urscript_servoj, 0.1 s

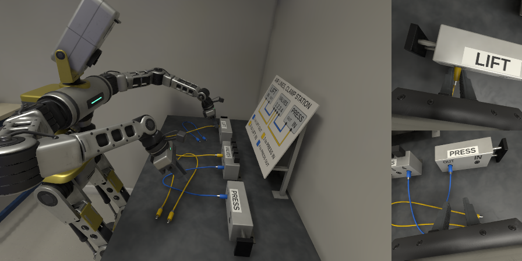R joints 107 57 -108 123 -114 64 64, 479 -197 146, 55 9 -83, 16 -99 0, 28. L joints 92 56 -108 71 -93 49 21, 601 416 48, 45 2 -89, 3 -100 0, 14. Torso joints 404. Base. Camera 547 -722 581, -6 89 -45, 99 9 5
servoj([1.8762, 1.0028, -1.8844, 2.1476, -1.9914, 1.1235, 1.1097]) # right
rq_move(191) # right
servoj([1.6036, 0.9836, -1.8857, 1.2441, -1.6298, 0.8563, 0.3591]) # left
rq_move(224) # left
set_torso([0.404])
set_base([0.000, 0.000, 0.0000])

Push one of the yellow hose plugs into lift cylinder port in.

rq_move(191) # left
set_base([0.000, 0.000, -0.0003])
